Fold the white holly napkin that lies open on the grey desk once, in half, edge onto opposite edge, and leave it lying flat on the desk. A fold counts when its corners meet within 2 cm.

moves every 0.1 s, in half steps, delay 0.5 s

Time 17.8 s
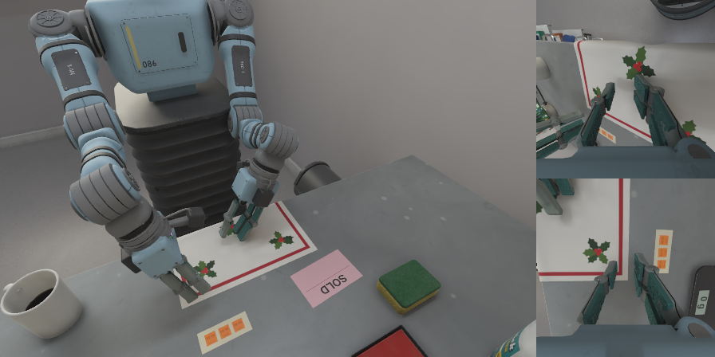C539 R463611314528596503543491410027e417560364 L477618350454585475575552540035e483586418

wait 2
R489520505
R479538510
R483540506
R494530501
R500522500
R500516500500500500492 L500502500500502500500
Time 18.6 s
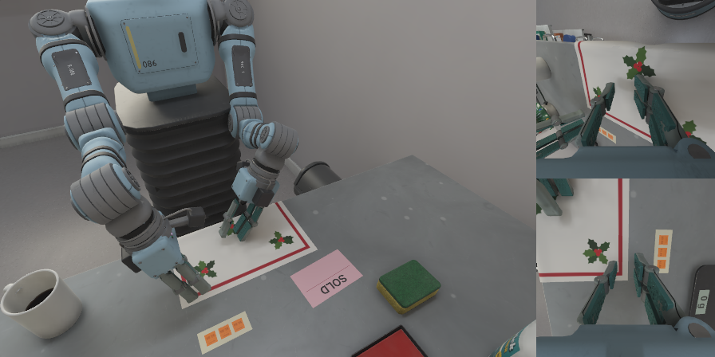C539 R463612315527596503543491410027e416562364 L477618350454585475575552540035e483586418

R498510504496500498500 L504486498497514496500
R497510508492500497490 L510468497495526491500
R497510510491500495491 L517468494493530489500
R497510512491500495492 L517484494491530489500
R495510511492500497495 L519494494492532487500
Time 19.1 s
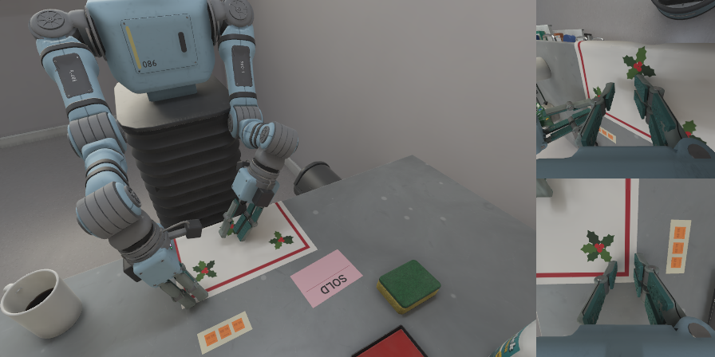C539 R460619316527596503543491410026e415566366 L477618350454585475576552540035e483586418

R497510510496500500500 L519498494492530487497
R497508508 L521498494491530489500
L521498496491530489500
L521498494492530487500
L521500494492530487500
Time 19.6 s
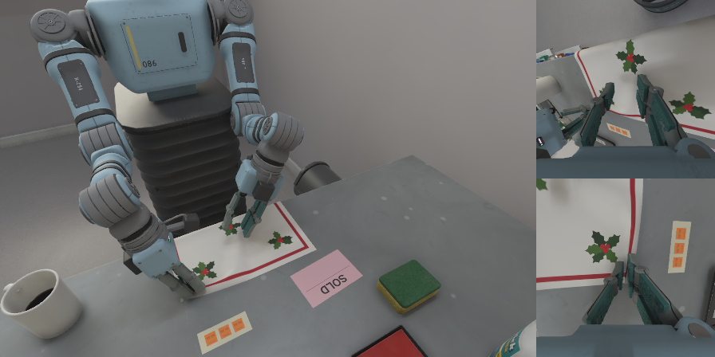C539 R459620318531595495542482411002e412576372 L481612349457588481588546514036e486581413

L523500495492530487500
L525500495492530487497
L527498495492530487500
L527498495492530487500
L527498493491530489500
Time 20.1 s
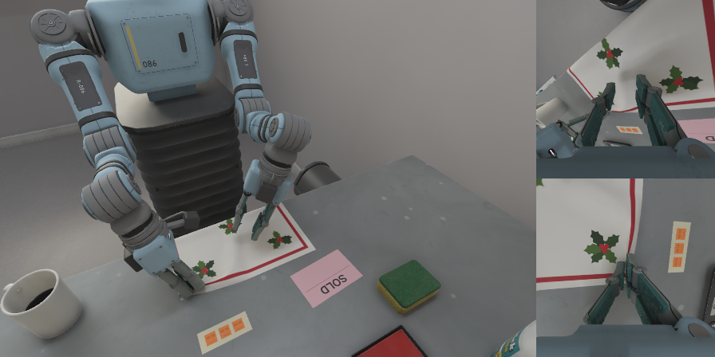C539 R459620318531595493542480412002e412578373 L487612348462591486592536484033e489577410

L529500493491530489500
L531500494492530487500
L531500496492528487500
L533500494492530487500
L533500492492530487497
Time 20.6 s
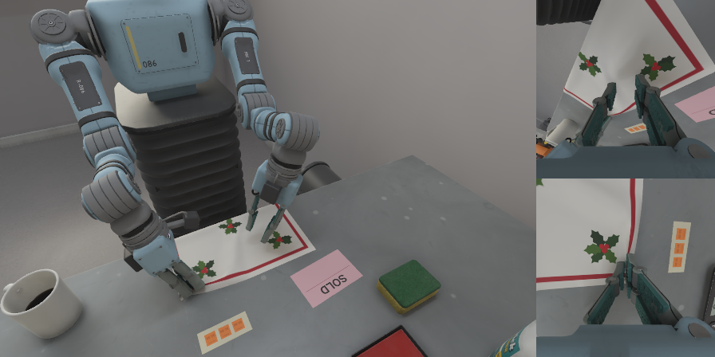C539 R459620318531595494542480412002e412577373 L494612346468594489587524456030e492572407

L535500492492530487500
L537500494492530487500
L537500494492530487500
L539500493490530487500
L541500493492530487500
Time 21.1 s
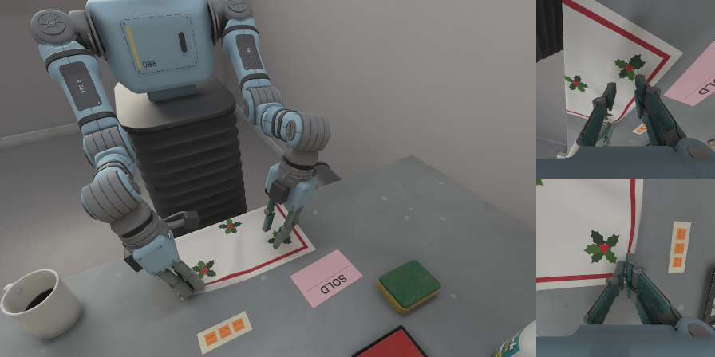C539 R459620318531595494542480412002e412577373 L503612345476597489572510431027e496568406

L539500491491528489500
L523500495495518493500
L508500499
hold
hold
